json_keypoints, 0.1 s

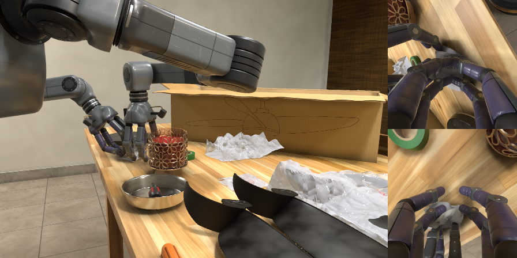R 507 -107 20, 4 -3 -100, -100 -6 -3, 27, tips 22 -23 176, 22 23 176, -22 23 176, -22 -23 176. L 518 -29 23, 7 -64 -77, -9 76 -64, 0, tips 22 5 175, 22 -7 175, -22 -7 175, -22 6 175. Camera -379 -660 296, 91 38 -18, 39 -92 0
{"right": {"points": [502.4, -103.4, 139.7, 530.2, -105.4, 20.6, 483.2, -108.4, 19.0], "thumb": [22.1, -23.1, 175.9], "index": [22.1, 23.3, 176.1], "middle": [-22.1, 23.4, 176.2], "ring": [-22.1, -23.4, 175.6]}, "left": {"points": [510.0, 47.4, 114.8, 517.6, -21.6, 16.4, 519.4, -36.9, 29.3], "thumb": [22.1, 5.2, 174.9], "index": [22.1, -7.5, 175.1], "middle": [-22.1, -7.1, 175.2], "ring": [-22.1, 5.7, 175.2]}}

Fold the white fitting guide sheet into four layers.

{"right": {"points": [503.3, -103.1, 136.5, 530.1, -105.5, 17.2, 483.2, -108.4, 16.0], "thumb": [22.1, -23.2, 175.9], "index": [22.1, 23.4, 176.1], "middle": [-22.1, 25.4, 176.2], "ring": [-22.1, -24.2, 175.7]}, "left": {"points": [501.4, 46.0, 112.1, 516.3, -22.6, 14.2, 517.1, -38.1, 27.4], "thumb": [22.1, -13.9, 164.8], "index": [22.1, 21.8, 159.0], "middle": [-22.1, 21.9, 159.2], "ring": [-22.1, -23.2, 158.9]}}
